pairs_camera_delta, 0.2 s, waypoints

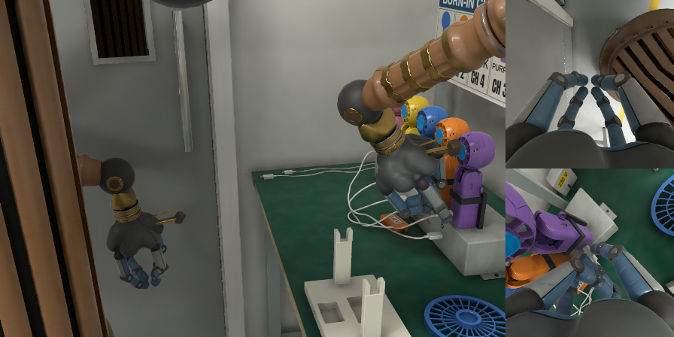R 367 83 1028, 62 71 34, -78 60 18, 0, tips 0 35 115, 15 0 181, 0 -7 139, -13 1 180. L -249 263 1269, 16 87 46, 82 14 -56, 16, tips 0 18 179, 18 0 178, 0 -18 179, -17 0 178. Base. Camera 1386, -4 -92 -38

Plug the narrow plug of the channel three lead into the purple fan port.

R: position x=+0 y=+0 z=+0 thumb thumb_x=+0 thumb_y=-1 thumb_z=+5 index index_x=-11 index_y=-2 index_z=-6 middle middle_x=+1 middle_y=-7 middle_z=-9 ring ring_x=+7 ring_y=-2 ring_z=-4 | L: position x=+0 y=+0 z=+0 grip=-1 thumb thumb_x=+0 thumb_y=+0 thumb_z=+0 index index_x=+0 index_y=+0 index_z=+0 middle middle_x=+0 middle_y=+0 middle_z=+0 ring ring_x=+0 ring_y=+0 ring_z=+0 | base forward=+0 left=+0 turn_left=+0.0
